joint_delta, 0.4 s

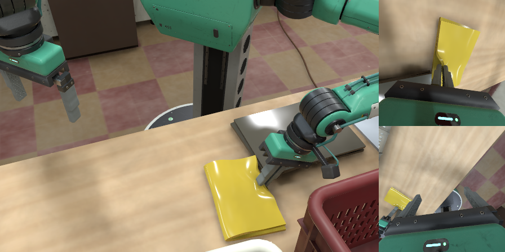R joints 93 18 -68 82 -90 113 -115, 620 -50 271, 0 0 -100, 0 -100 0, 110. L joints 69 86 -84 133 80 -55 88, 436 322 38, 28 -32 -90, 58 -70 43, 4. Torso joints 507. Camera 922 370 697, -62 -30 -73, -44 90 0

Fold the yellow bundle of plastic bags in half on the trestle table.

L500502501500504500497518
